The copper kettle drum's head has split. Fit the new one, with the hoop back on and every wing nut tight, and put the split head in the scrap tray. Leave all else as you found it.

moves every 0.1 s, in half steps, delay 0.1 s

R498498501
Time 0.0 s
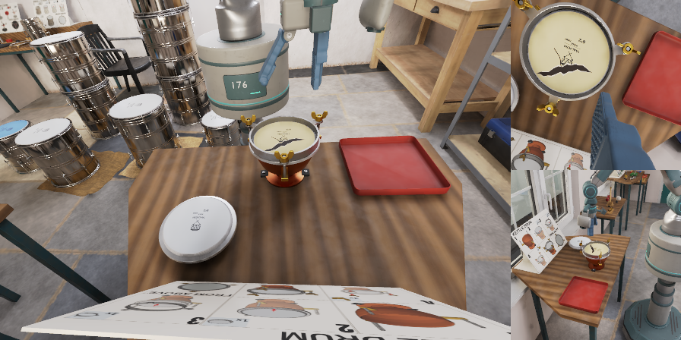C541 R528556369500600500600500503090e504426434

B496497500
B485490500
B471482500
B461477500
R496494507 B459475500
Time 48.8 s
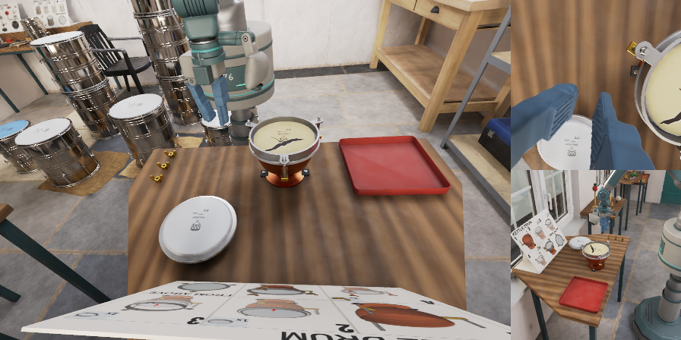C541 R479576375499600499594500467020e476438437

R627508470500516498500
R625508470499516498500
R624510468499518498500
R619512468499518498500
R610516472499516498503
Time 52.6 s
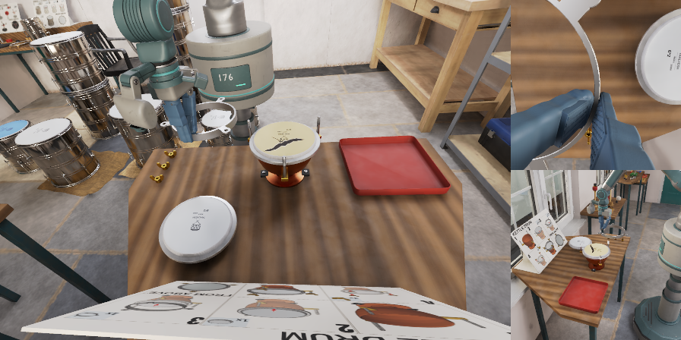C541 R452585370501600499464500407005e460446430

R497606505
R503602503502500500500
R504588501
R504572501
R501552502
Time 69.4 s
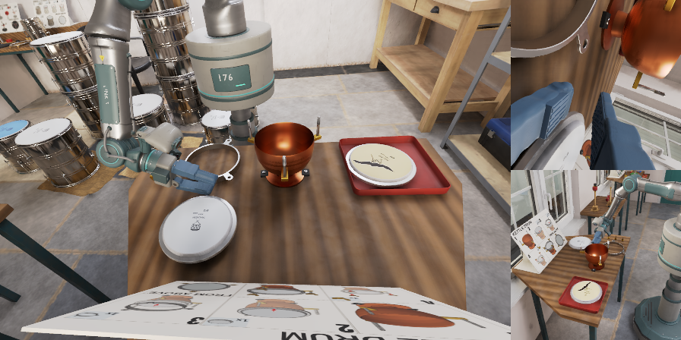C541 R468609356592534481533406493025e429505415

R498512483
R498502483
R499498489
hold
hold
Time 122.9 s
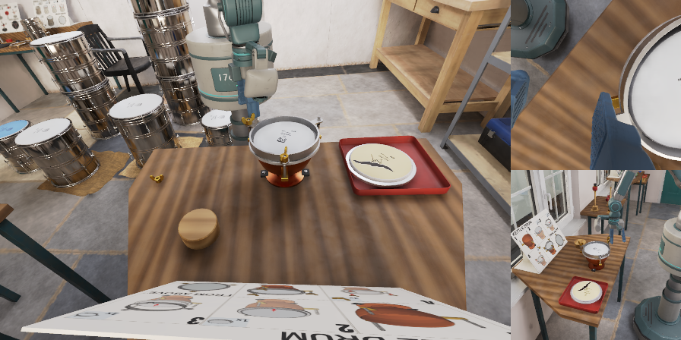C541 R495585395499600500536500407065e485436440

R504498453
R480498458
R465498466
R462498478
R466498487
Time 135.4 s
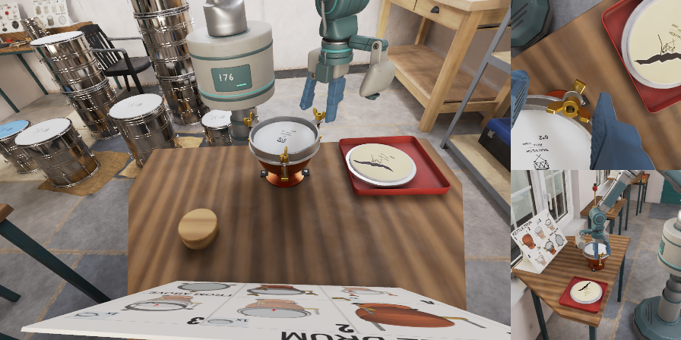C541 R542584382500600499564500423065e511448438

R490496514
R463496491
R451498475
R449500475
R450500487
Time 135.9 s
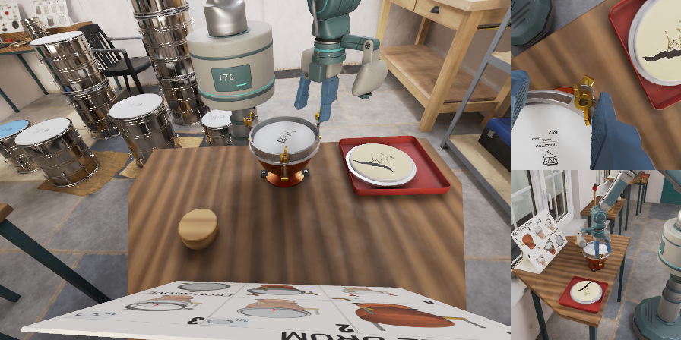C541 R537584382500600499564499423065e509447438

R453498507
R464496530
R476496546
R500498549
R526498546
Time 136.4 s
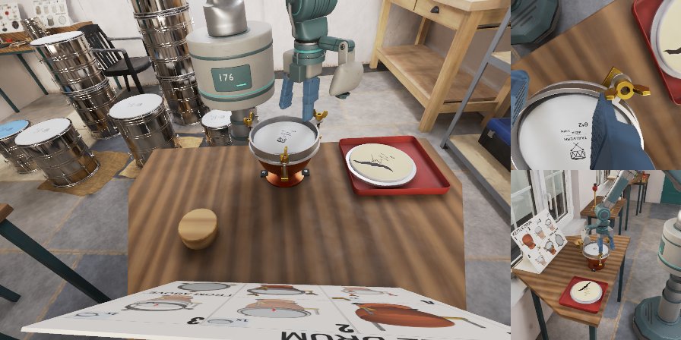C541 R528584387500600499564499423065e504444439

R542498539502500500500
R545496532
R545498509
R543498486
R531498467
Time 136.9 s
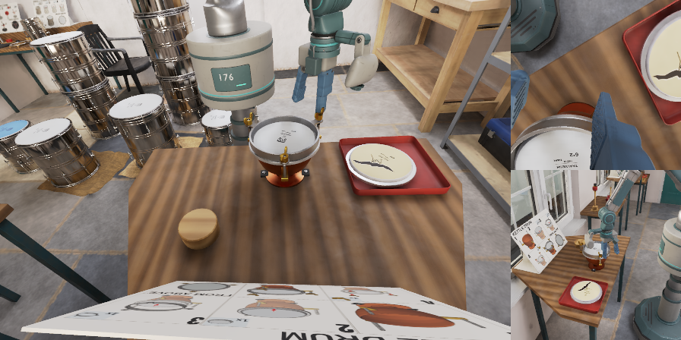C541 R539584393499600500564500423065e509443443

R513496456
R489496454
R465496458
R453496465
R449498475
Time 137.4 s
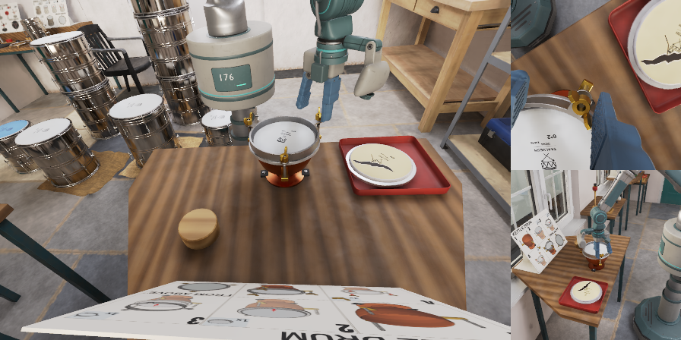C541 R538584382500600500564500423065e509447438

R452498500
R458498527
R472496545
R489496551
R515498547
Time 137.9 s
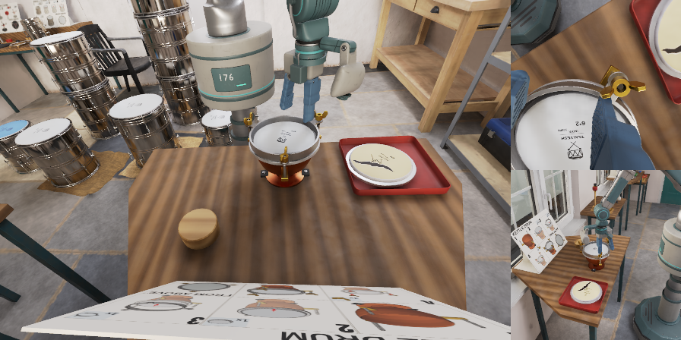C541 R528584386500600500564500423065e504444438

R535498540
R545498534
R548498523
R544498497
R536498472
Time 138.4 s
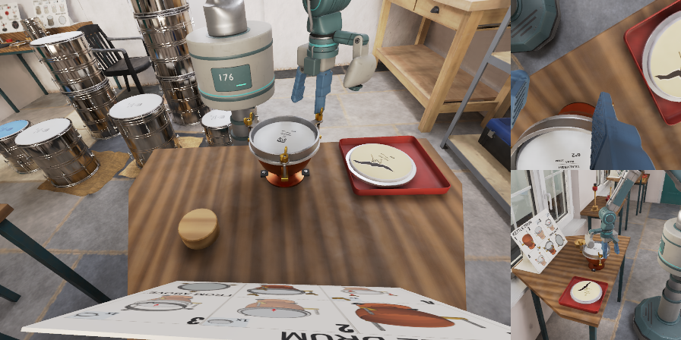C541 R538584394499600500564500423065e509443443

R515498458
R494496451
R473496454
R458496461
R449496473
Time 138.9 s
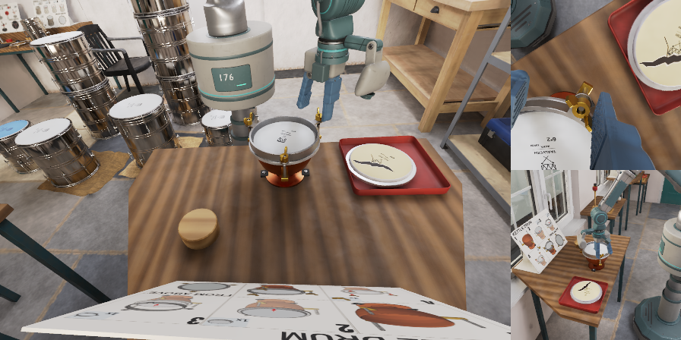C541 R539584383500600500564501423065e510447438

R449498489
R455498515
R466498537
R488498548
R512498550
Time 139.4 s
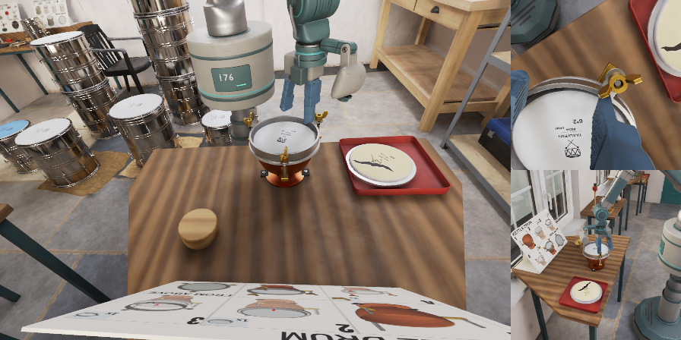C541 R528585385500600500564500423065e504445438

R532498545
R540498539
R544498523
R546498506
R542498482
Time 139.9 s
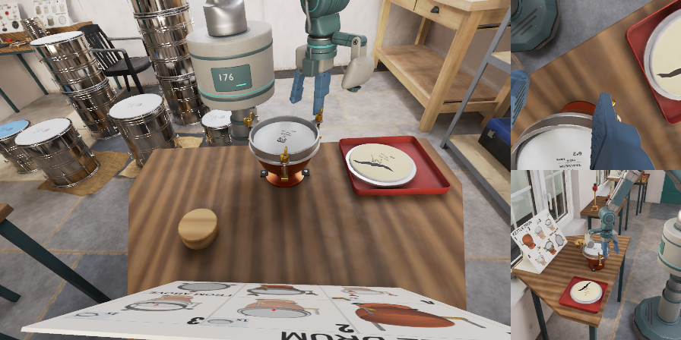C541 R537585394499600500564500423065e509443442

R528498464
R501498455
R476496455
R461496459
R453498467
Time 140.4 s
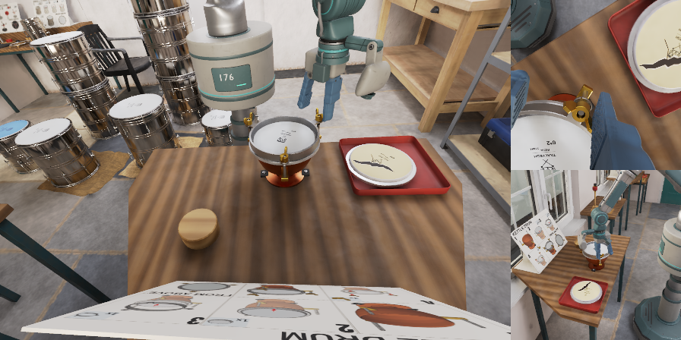C541 R539585384500600500564501423065e510448439

R450498487
R452498509
R464496530
R474498545
R500496549
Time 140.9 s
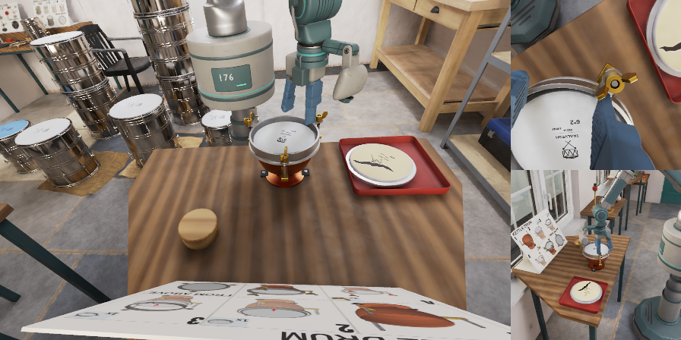C541 R529585384500600500564500423065e504446437

R526498546
R540498539
R543498534
R545498511
R542498488
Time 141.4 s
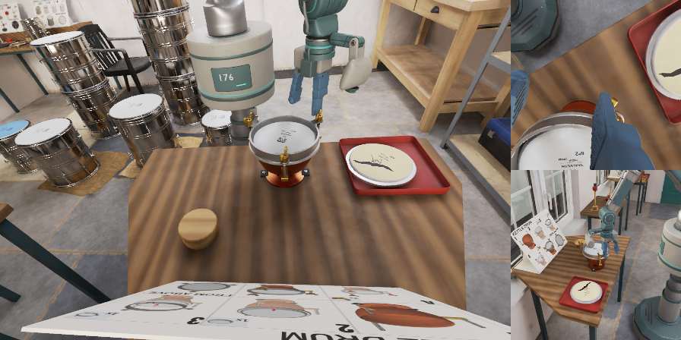C541 R536585394500600500564500423065e508443442

R531498467
R513498456
R491498454
R473496458
R459496465
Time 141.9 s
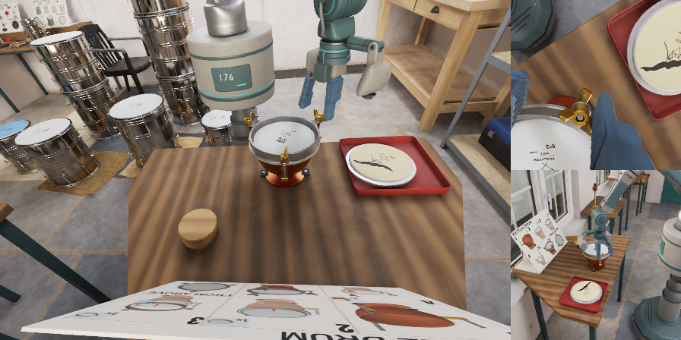C541 R541585385499600500564501423065e511448439

R453496474498502500500
R459496492498506500500
R467496508498514500500
R474498522500530500500
R474498530500546500500
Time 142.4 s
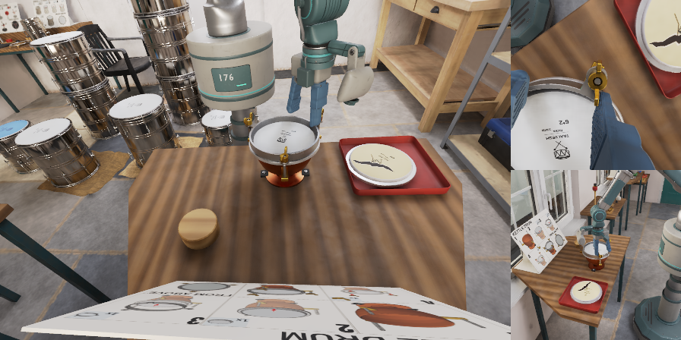C541 R532585381501600499558499419065e505447436

R477498535502560500500
R480498538504568501500
R484498539504562501500
R486498540503548503500
R489498536505528503500
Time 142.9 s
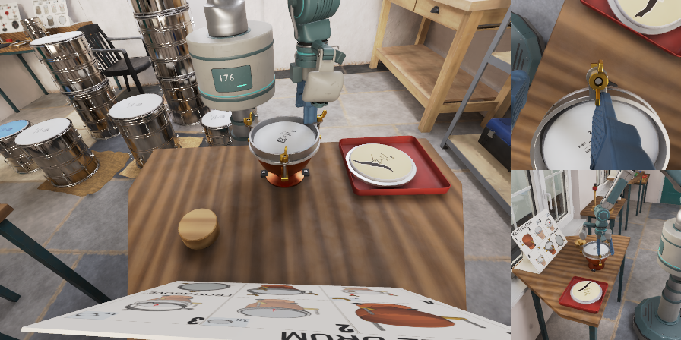C541 R530585384501600497507497400065e504444438

hold
hold
R492496515
R494490499
R496470484504496501500
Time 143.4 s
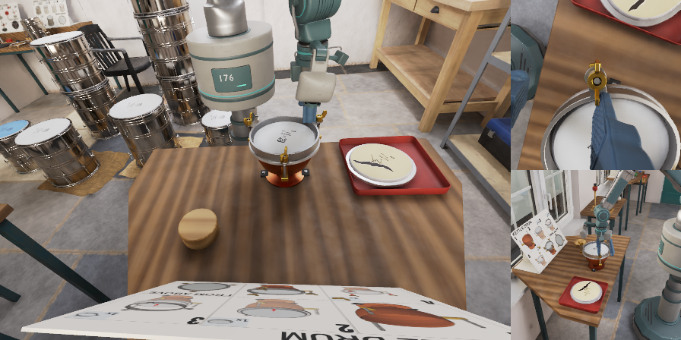C541 R530585384500600499499499400065e504444439

R498456468502492500500
R487462437500482500500
R469478412500472500500
R456490398500466500500
R452494395500464500500
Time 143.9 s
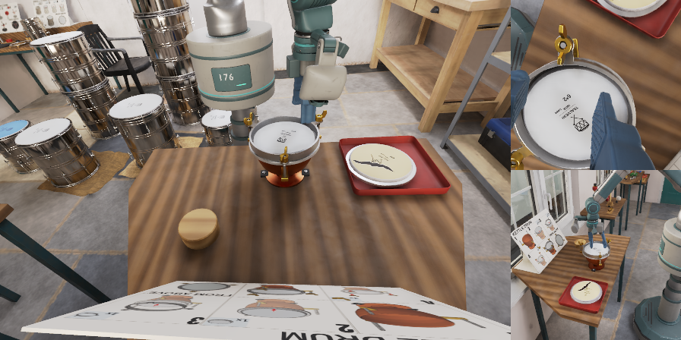C541 R525577369500600500515500401065e501446435

R452496395498466500500
R455502402498468500500
R464522429498476500500
R474538456498486500500
R474536479498494500500
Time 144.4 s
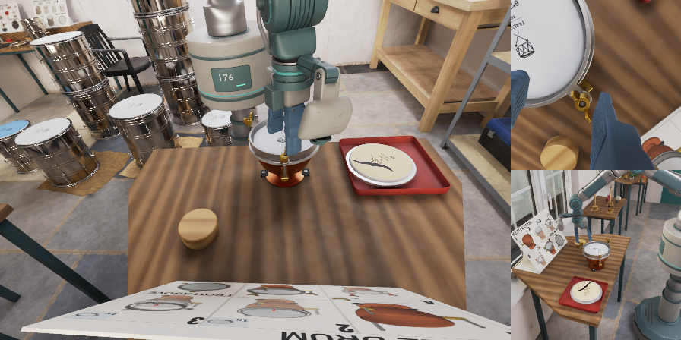C541 R514580345500600501541501409065e494461422

R469522492
R468508498
R470500503
R473498510498502501500
R472498520500508502500
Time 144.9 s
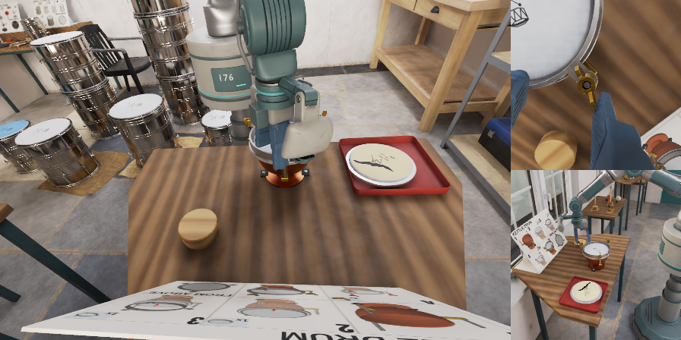C541 R508585342501600500543500410065e491465419

R474498529500516500500
R478498531502524500500
R481498532504534501500
R485498533504538501500
R487498534504534501500
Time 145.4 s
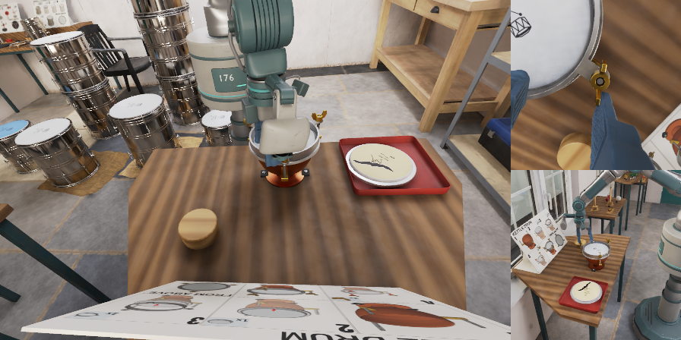C541 R505585345501600498522498403065e489461421

R487498534504526501500
R490498532504516501500
hold
hold
R493496511
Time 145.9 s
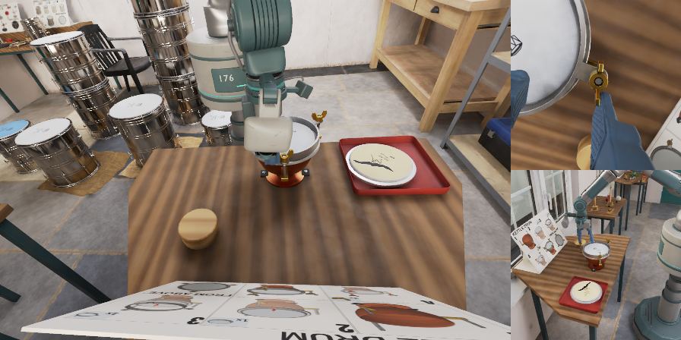C541 R504585346501600497505497400065e489459422

R497490497
R500472492504496501500
R504456501502494500500
R492462539500488500500
R477478583500480500500
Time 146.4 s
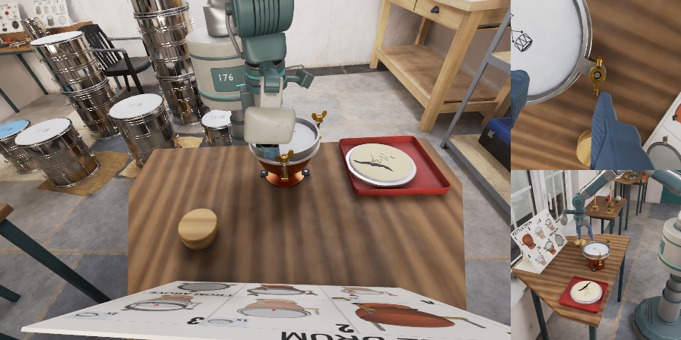C541 R504579346500600499508499400065e489459422

R466486611500476500500
R464490619500476500500
R464496617502476500500
R467504607502476500500
R473522580502484500500
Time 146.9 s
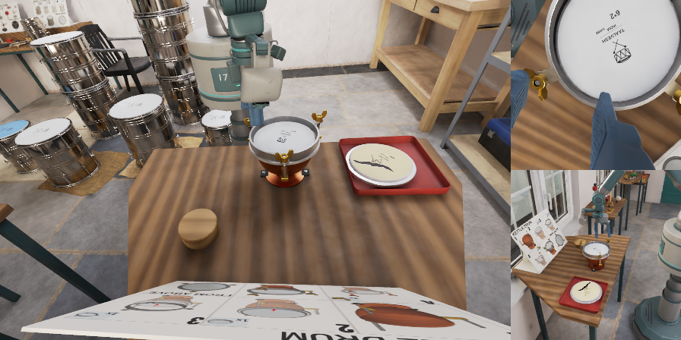C541 R496577375500600499530499405065e485441435

R481538551502490500500
R476538523
R467526506
R467510500
R470500505
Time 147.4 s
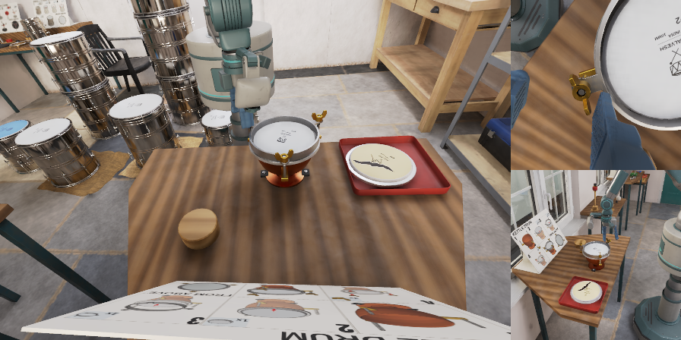C541 R489585384500600499536499407065e482440436

R474498512500504500500
R477498519500510500500
R481498526502520500500
R483498533502532500500
R487498536502542500500
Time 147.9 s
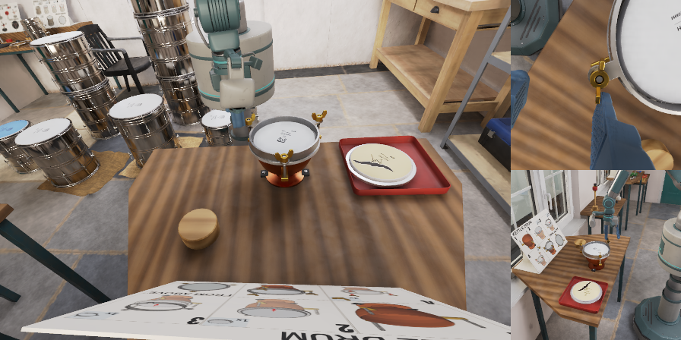C541 R484585386500600499526499403065e479439436

R491498537502548500500
R493498537504544501500
R495498538504534499500
R496498534506518500500
R496498534
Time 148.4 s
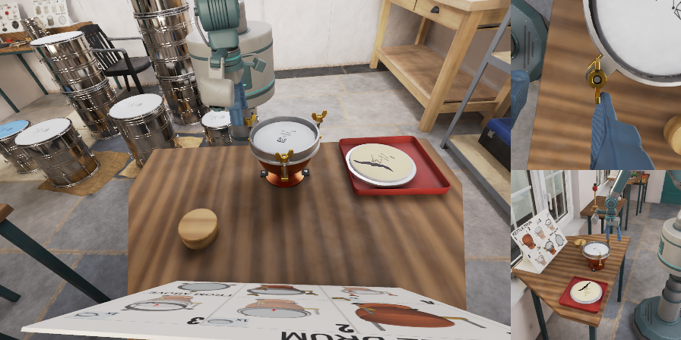C541 R484585388500600497489497401065e478437438

hold
hold
R497496512
R500488494
R501458488
R501432494500500500500
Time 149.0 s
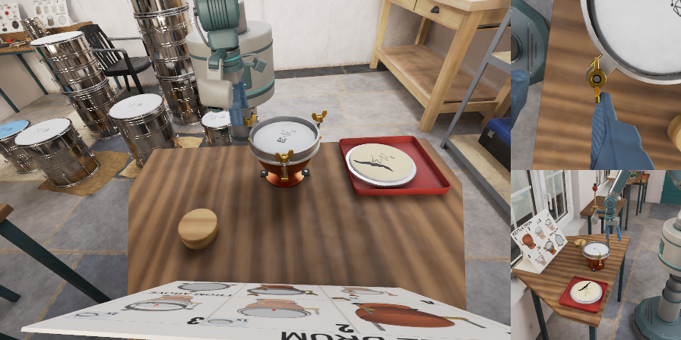C541 R483584388500600500488500401065e478438437

R496426530
R492434572
R487444606
R487454625
R487460625
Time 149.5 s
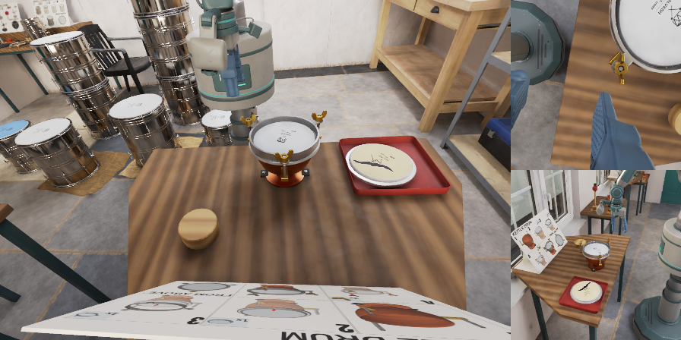C541 R482567400500600499488499401065e477424454

R488466612
R490474586
R493482560
R496490532
hold
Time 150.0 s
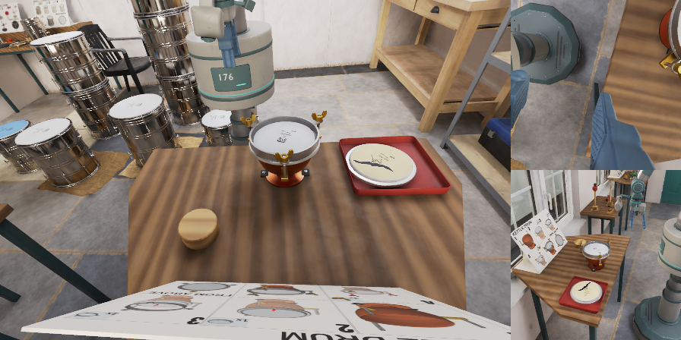C541 R480560425500600499488499401065e474414476

R500498502
R500498502
hold
hold
hold
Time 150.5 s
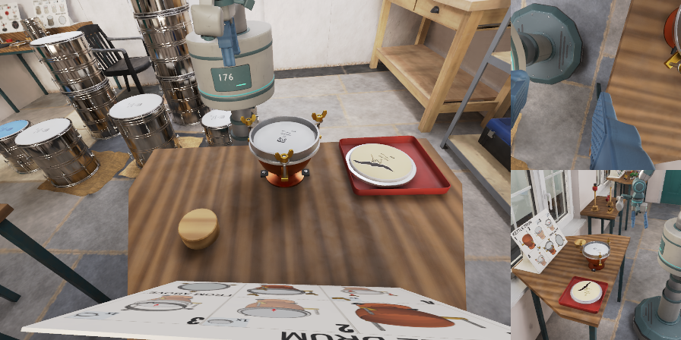C541 R479559427500600500488500401065e474414477

hold
hold
hold
hold
hold
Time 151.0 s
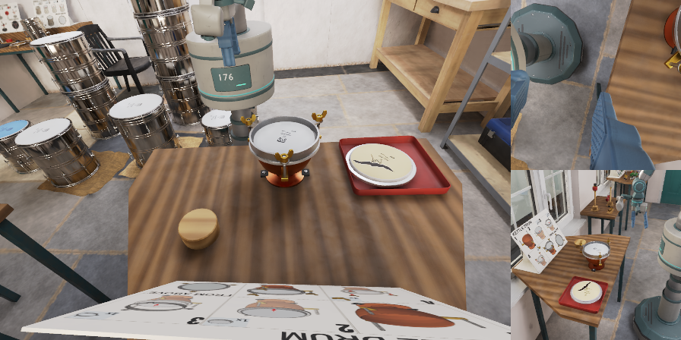C541 R479559427500600500488500401065e474414477

done
